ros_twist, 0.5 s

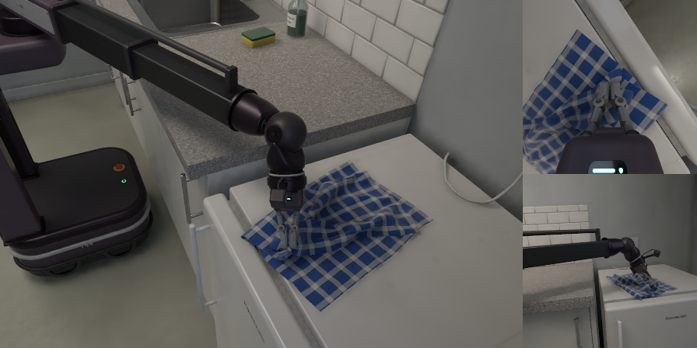R 413 -1054 894, -18 -51 -84, -84 53 -14, 2. Camera 152 -1450 1473, 34 67 -66, 90 -43 3

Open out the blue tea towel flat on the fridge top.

twist: {linear: {x: -0.001, y: 0.012, z: -0.051}, angular: {x: 0.69, y: -0.14, z: -0.02}}
gripper: {position: 0.000}
